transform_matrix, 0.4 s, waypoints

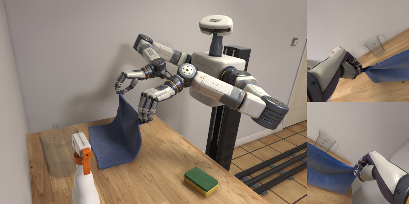R 628 64 178, 57 0 -82, 82 -2 57, 0, tips 19 44 122, 22 61 126, 4 56 125, -12 53 121, -28 55 109. L 634 340 179, 42 8 -91, -89 -19 -42, 0, tips 14 -39 125, 21 -53 126, 3 -52 126, -13 -47 121, -28 -49 110. Camera 915 981 521, -41 -83 -38, -90 43 4
right matrix: 0.016 0.818 0.575 0.628 1.000 -0.017 -0.005 0.064 0.006 0.575 -0.818 0.178; gripper: 0.000; thumb: 0.019 0.044 0.122; index: 0.022 0.061 0.126; middle: 0.004 0.056 0.125; ring: -0.012 0.053 0.121; little: -0.028 0.055 0.109
left matrix: 0.201 -0.887 0.416 0.634 -0.980 -0.185 0.078 0.340 0.007 -0.423 -0.906 0.179; gripper: 0.000; thumb: 0.014 -0.039 0.125; index: 0.021 -0.053 0.126; middle: 0.003 -0.052 0.126; ring: -0.013 -0.047 0.121; little: -0.028 -0.049 0.110

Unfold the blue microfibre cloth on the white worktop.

right matrix: 0.017 0.822 0.569 0.569 1.000 -0.016 -0.007 0.065 0.003 0.569 -0.822 0.120; thumb: 0.017 0.055 0.118; index: 0.021 0.051 0.122; middle: 0.004 0.052 0.123
left matrix: 0.227 -0.911 0.344 0.575 -0.974 -0.216 0.071 0.342 0.009 -0.351 -0.936 0.117; thumb: 0.017 -0.058 0.117; index: 0.020 -0.041 0.122; middle: 0.004 -0.046 0.123; ring: -0.013 -0.048 0.122; little: -0.028 -0.050 0.109
